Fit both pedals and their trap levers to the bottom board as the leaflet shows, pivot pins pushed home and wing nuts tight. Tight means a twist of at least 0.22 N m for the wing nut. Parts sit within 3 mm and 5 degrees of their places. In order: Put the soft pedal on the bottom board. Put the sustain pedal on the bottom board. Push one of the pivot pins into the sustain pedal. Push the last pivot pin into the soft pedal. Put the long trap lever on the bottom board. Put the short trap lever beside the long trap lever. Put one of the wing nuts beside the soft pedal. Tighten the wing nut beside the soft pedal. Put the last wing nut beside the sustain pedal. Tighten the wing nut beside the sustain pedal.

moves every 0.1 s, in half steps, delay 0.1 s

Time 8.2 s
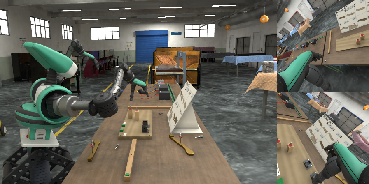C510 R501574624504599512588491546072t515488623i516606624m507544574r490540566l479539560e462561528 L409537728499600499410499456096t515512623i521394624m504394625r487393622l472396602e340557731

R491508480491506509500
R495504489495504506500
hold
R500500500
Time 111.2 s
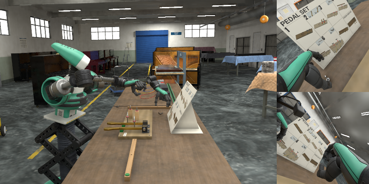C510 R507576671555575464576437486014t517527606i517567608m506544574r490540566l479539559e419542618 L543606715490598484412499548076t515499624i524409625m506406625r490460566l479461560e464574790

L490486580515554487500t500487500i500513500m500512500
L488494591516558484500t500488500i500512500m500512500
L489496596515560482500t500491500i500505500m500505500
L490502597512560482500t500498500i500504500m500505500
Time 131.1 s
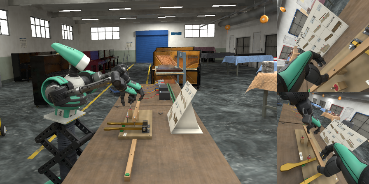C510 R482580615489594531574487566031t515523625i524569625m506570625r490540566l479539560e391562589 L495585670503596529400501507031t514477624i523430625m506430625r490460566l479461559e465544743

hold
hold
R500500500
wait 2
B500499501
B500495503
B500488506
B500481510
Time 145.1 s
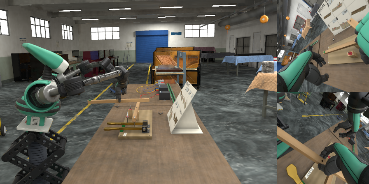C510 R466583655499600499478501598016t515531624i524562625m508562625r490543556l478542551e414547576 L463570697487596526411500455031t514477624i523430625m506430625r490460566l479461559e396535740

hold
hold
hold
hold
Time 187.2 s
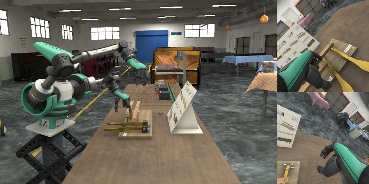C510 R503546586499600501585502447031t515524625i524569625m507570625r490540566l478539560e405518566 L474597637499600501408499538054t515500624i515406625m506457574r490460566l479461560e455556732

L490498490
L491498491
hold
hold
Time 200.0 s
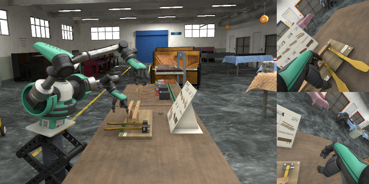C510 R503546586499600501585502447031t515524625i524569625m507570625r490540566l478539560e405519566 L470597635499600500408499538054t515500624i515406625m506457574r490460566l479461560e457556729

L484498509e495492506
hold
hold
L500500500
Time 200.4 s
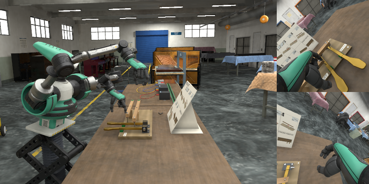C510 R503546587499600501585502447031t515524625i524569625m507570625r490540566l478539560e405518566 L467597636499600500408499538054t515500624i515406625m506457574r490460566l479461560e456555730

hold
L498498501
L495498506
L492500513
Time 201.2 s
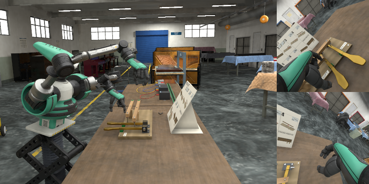C510 R503546587499600501585502447031t515524625i524569625m507570625r490540566l478539560e405518566 L466597640499600500408499538054t515500624i515406625m506457574r490460566l479461560e454556733

hold
hold
L502498506
L504498512
L507500517
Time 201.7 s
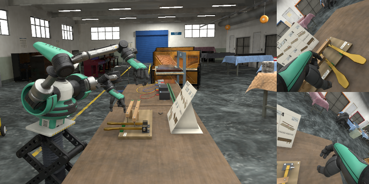C510 R503546586499600501585502447031t515524625i524569625m507570625r490540566l478539560e405518566 L466597640499600501408499538054t515500624i515406625m506457574r490460566l479461560e454556734

L509500516
hold
hold
hold
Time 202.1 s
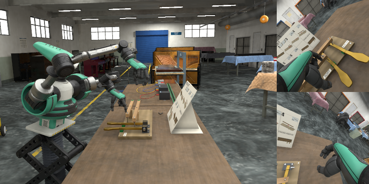C510 R503546587499600501585502447031t515524625i524569625m507570625r490540566l478539560e405518566 L467597643499600500408499538054t515500624i515406625m506457574r490460566l479461560e452557737

L507500503
L513500505
L518500505
L517500503
L510500500
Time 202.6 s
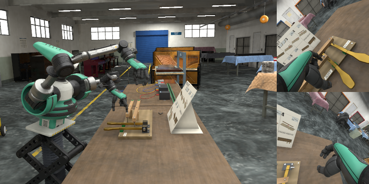C510 R503546587499600501585502447031t515524625i524569625m507570625r490540566l478539560e405518566 L469597644499600500408499538054t515500624i515406625m506457574r490460566l479461560e452557738

hold
hold
hold
L508498497
L514498495
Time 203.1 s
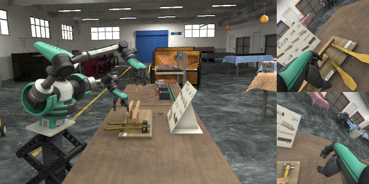C510 R503546586499600501585502447031t515524625i524569625m507570625r490540566l478539560e405518566 L471597644499600501408499538054t515500624i515406625m506457574r490460566l479461560e452557738

L516498491
L514498488
hold
hold
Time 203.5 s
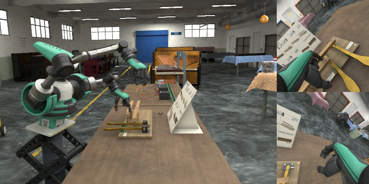C510 R503546586499600501585502447031t515524625i524569625m507570625r490540566l478539560e405518566 L474597642499600501408499538054t515500624i515406625m506457574r490460566l479461560e453557737

hold
L501500492
L503500483
L501502480
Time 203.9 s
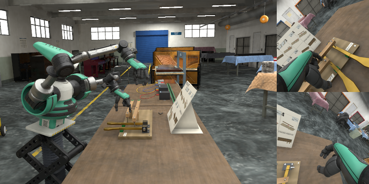C510 R503546587499600501585502447031t515524625i524569625m507570625r490540566l478539560e405518566 L474597641499600500408499538054t515500624i515406625m506457574r490460566l479461560e453557736

L497500482
L498500490
hold
hold
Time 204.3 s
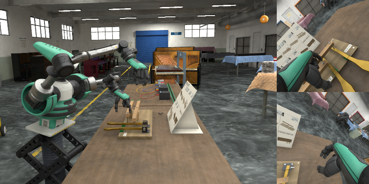C510 R503546586499600501585502447031t515524625i524569625m507570625r490540566l478539560e405518566 L474597638499600501408499538054t515500624i515406625m506457574r490460566l479461560e455557732

hold
L502486503498508501500e492492513
L507472507495516503500
L520466515492526506500
L532470522490534510500
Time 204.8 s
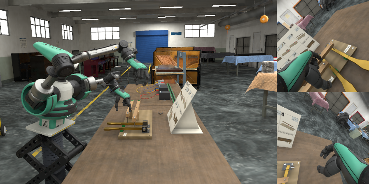C510 R503546586499600501585502447031t515524625i524569625m507570625r490540566l478539560e405518566 L475595638498600499410498543054t515500624i515406625m506457574r490460566l479461560e454556735

L546472531489544512500
L557474536488552514500
L565476540487554516500
L567482541490556517500
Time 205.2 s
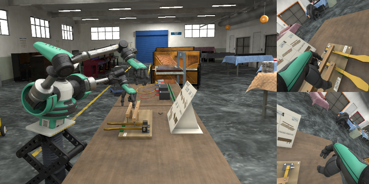C510 R503546587499600501585502447031t515524625i524569625m507570625r490540566l478539560e405518566 L482590643490599495424496564054t515500624i515406625m506457574r490460566l479461560e448559743

L568490538490558517500
L566502535491558518500
L564518536494558519500
L563532534498556518500
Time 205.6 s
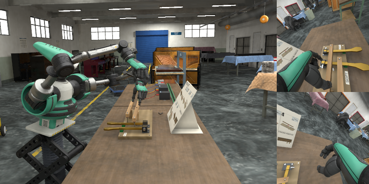C510 R503546587499600501585502447031t515524625i524569625m507570625r490540566l478539560e405518566 L497587652473596495461494592054t515500624i515406625m506457574r490460566l479461560e451563740

L558544530500550517500e543506419
L549552525502544513500
L538556520502534510500
L526556513503524508500
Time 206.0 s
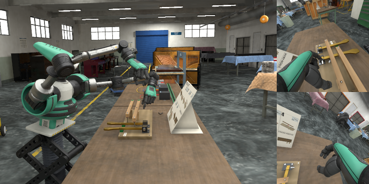C510 R503546586499600501585502447031t515524625i524569625m507570625r490540566l478539560e405518566 L509595659461592505497493600054t515500624i515406625m506457574r490460566l479461560e460565724

L518546509503514505500
L511532505501510502500
L504516502
L501504502502502499500
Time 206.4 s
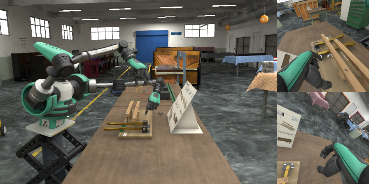C510 R503546586499600501585502447031t515524625i524569625m507570625r490540566l478539560e405518566 L513604661458590511510492599054t515500624i515406625m506457574r490460566l479461560e463568713

hold
hold
Li500499500
Lt517491502i501491498m500500506r500500501
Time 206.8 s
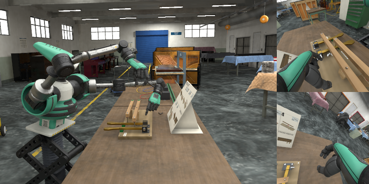C510 R503546586499600501585502447031t515524625i524569625m507570625r490540566l478539560e405518566 L513605661458590512511492599054t515500624i515406625m506457574r490460566l479461560e463568713

Lt543468496i504475491m499489531r500500517l500500504
Lt556441479i508463483m497446551r496473548l497492529
Lt539423460i509466480m498403529r493421546l487458544
L499500498t498423453i508478484m500402495r493402517l478425525
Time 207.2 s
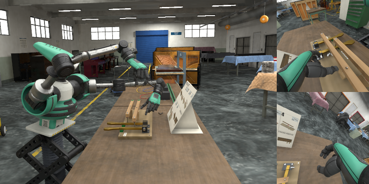C510 R503546587499600501585502447031t515524625i524569625m507570625r490540566l478539560e405518566 L513605661458590512511492599043t567460615i520376614m504429620r488451601l480459578e463568713

Lt485451467i504490491r496425488l482426498
Lt482476484i502494494m501486491l494464489
Lt492495499i501500500m500508506r500490491l501489492
Lt495507510i502512510m500552522r501521512l502507505
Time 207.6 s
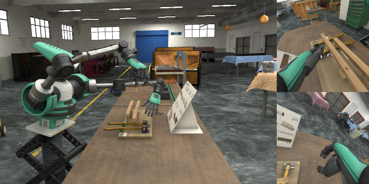C510 R503546586499600501585502447031t515524625i524569625m507570625r490540566l478539560e405518566 L513605661458590512511492599029t560399575i526360601m505350605r482362604l459384592e463568713

Lt490515516i503519515m500596497r505577512l507539512
Lt481520516i502522515m501594456r507601475l516574492
Lt479517511i501515509m502557442r506574442l516568461
Lt485510503l517536454
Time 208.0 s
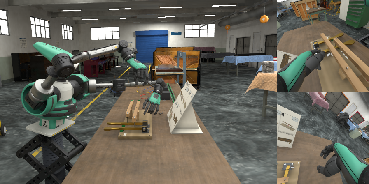C510 R503546586499600501585502447031t515524625i524569625m507570625r490540566l478539560e405518566 L513606661458590512511492599000t548411591i529377614m504446608r487434614l462428604e463568713

Lt494502498i500507504l506506469
Lt499502500i500506503m500500493l499500489
Lt500502501m500499495r500500498
L496504501500500503500l500499498
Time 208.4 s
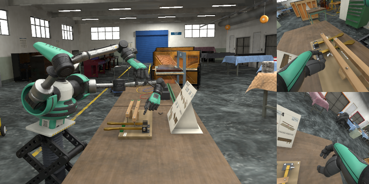C510 R503546586499600501585502447031t515524625i524569625m507570625r490540566l478539560e405518566 L513605661458590512511492599000t533420593i529389621m506460566r490462560l478463556e463568713

L493510500t500502501
L488518501501500504500t500501500
L487522502500500507500
L483526500500500510500
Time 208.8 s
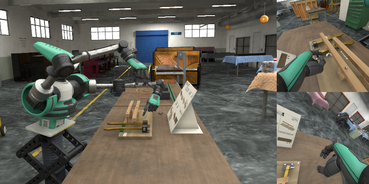C510 R503546586499600501585502447031t515524625i524569625m507570625r490540566l478539560e405518566 L512607661456589512511492599000t533422595i529390621m506460564r490462559l478462554e463569713

L480528499501500512500
L477528494502500510500
L474524491501500509500
L474518487500500507500
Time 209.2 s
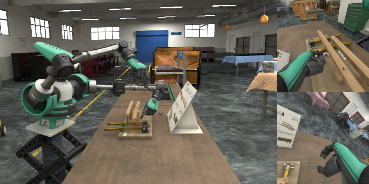C510 R503546586499600501585502447031t515524625i524569625m507570625r490540566l478539560e405518566 L507614660449585513512492599000t533422594i529390621m506460564r490462559l478462554e462573714

L475514488
L476508487500500503500
L479506490e498500514
L482502491
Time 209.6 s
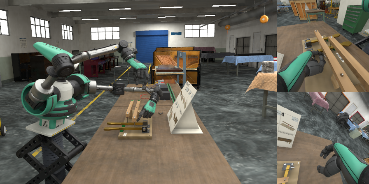C510 R503546586499600501585502447031t515524625i524569625m507570625r490540566l478539560e405518566 L502617658447583513512492599000t533422594i529390621m506460564r490462559l478462554e461576717

L486500490
L488502494
L492502496
hold
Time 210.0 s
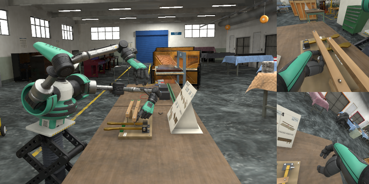C510 R503546586499600501585502447031t515524625i524569625m507570625r490540566l478539560e405518566 L499617656446583513513492599000t533422594i529390621m506460564r490462559l478462554e461576719

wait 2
L500498497
L503496493
L504496492
L504498495
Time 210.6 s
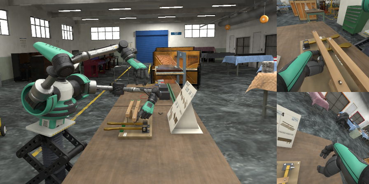C510 R503546587499600501585502447031t515524625i524569625m507570625r490540566l478539560e405518566 L499617655446583513512493599000t533422594i529390621m506460564r490462559l478462554e461576719

L502500496
hold
hold
hold
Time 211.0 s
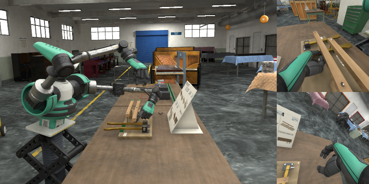C510 R503546586499600501585502447031t515524625i524569625m507570625r490540566l478539560e405518566 L499617654446583513512493599000t533422594i529390621m506460564r490462559l478462554e461576718

hold
L498500501
L498502501
hold
L500502500
hold
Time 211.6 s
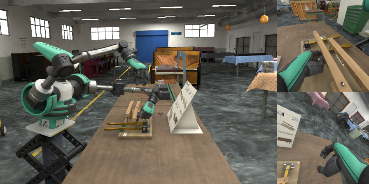C510 R503546587499600501585502447031t515524625i524569625m507570625r490540566l478539560e405518566 L499617654446583513512493599000t533422594i529390621m506460564r490462559l478462554e461576718

L500502500
hold
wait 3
L497500500
L496502498
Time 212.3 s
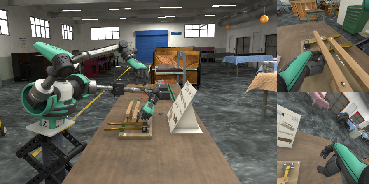C510 R503546586499600501585502447031t515524625i524569625m507570625r490540566l478539560e405518566 L499618654446583513512493599000t533422594i529390621m506460564r490462559l478462554e461576718

L497504500
hold
L500502500
Li499500500
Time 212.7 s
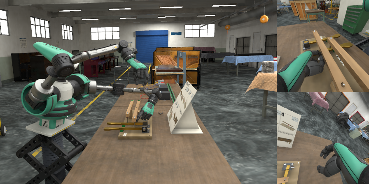C510 R503546586499600501585502447031t515524625i524569625m507570625r490540566l478539560e405518566 L499618654446583513512493599000t533422594i529390621m506460564r490462559l478462554e461576718

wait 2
L500500503
L501500504
L502502506
L503502508i499502501
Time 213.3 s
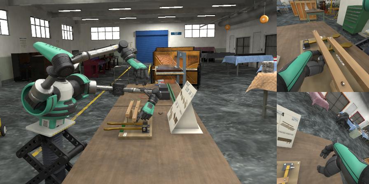C510 R503546586499600501585502447031t515524625i524569625m507570625r490540566l478539560e405518566 L499618655446583513513493599000t533422594i529389621m506460564r490462559l478462554e461576718

L504500509
L507500510
L507500510
L510500510
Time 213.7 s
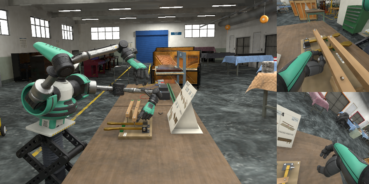C510 R503546587499600501585502447031t515524625i524569625m507570625r490540566l478539560e405518566 L500619657446583513512493599000t533422594i528391622m506460564r490462559l478462554e461576718

L511500512
L511498512i500499500
L512498511
L514498510
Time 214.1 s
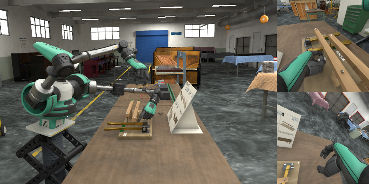C510 R503546586499600501585502447031t515524625i524569625m507570625r490540566l478539560e405518566 L503619659446583513512493599000t533422594i529390621m506460564r490462559l478462554e461576717

L513500508i500501500
L512500506
L508500504
L505498504
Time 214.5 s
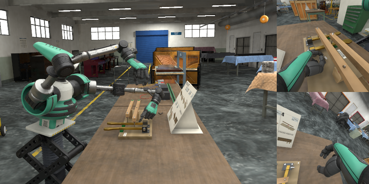C510 R503546586499600501585502447031t515524625i524569625m507570625r490540566l478539560e405518566 L505619660446583513512493599000t533422594i529390621m506460564r490462559l478462554e462576715

L502498503
hold
L500500500
hold
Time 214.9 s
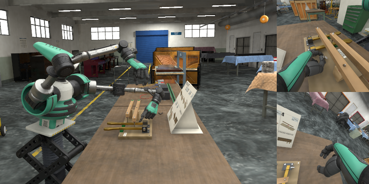C510 R503546586499600501585502447031t515524625i524569625m507570625r490540566l478539560e405518566 L506619661446583513512493599000t533422594i529390621m506460564r490462559l478462554e462576714

hold
hold
L500498497502502499500
L500498493503504498500
L498498490503506498500
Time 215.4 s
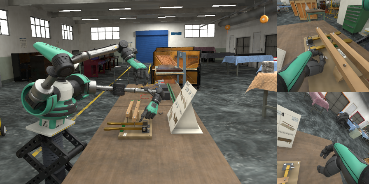C510 R503546587499600501585502447031t515524625i524569625m507570625r490540566l478539560e405518566 L506619661447584514513492599000t533422594i529390621m506460564r490462559l478462554e462576714

L495498486505508497500
L493498490507512495500
L490498492508514497500
L486502498508512497500
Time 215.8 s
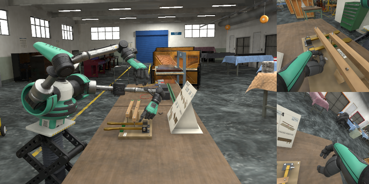C510 R503546586499600501585502447031t515524625i524569625m507570625r490540566l478539560e405518566 L505619659450584520518488598000t533422594i529390621m506460564r490462559l478462554e463575711

L487504502508510494500
L494504509507506493500
L502498513503504491500
L509498516500500490500
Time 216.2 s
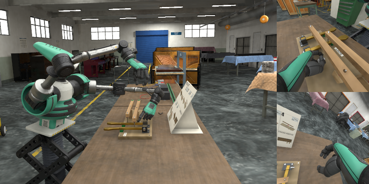C510 R503546586499600501585502447031t515524625i524569625m507570625r490540566l478539560e405518566 L503619659454585528525482595000t533422594i529390621m506460564r490462559l478462554e463574711

L513496515498498490500
L512496514496496488500
L512496514496496488500
L511498512498494490500
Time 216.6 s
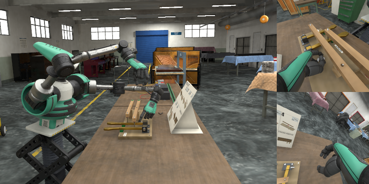C510 R503546586499600501585502447031t515524625i524569625m507570625r490540566l478539560e405518566 L506619662461588527523481595000t533422594i529390621m506460564r490462559l478462554e462573716

L510500510497494492500
L507500507497494495500
L505500507498496497500
L502498503
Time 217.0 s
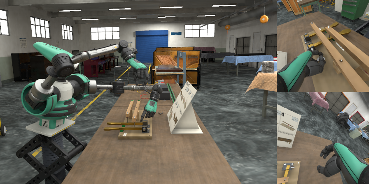C510 R503546586499600501585502447031t515524625i524569625m507570625r490540566l478539560e405518566 L508619664465591524518482597000t533422594i529390621m506460564r490462559l478462554e461573719

hold
hold
hold
L504500502499498498500
L505500504498496497500
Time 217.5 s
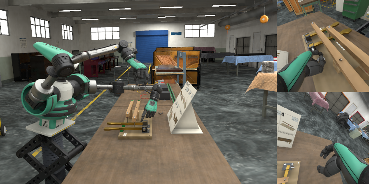C510 R503546586499600501585502447031t515524625i524569625m507570625r490540566l478539560e405518566 L509619665466591523517482597000t533422594i529390621m506460564r490462559l478462554e461573720

L507498507499494496500e498492511
L510498508499494496500
L512498511498494494500
L512498511498494494500
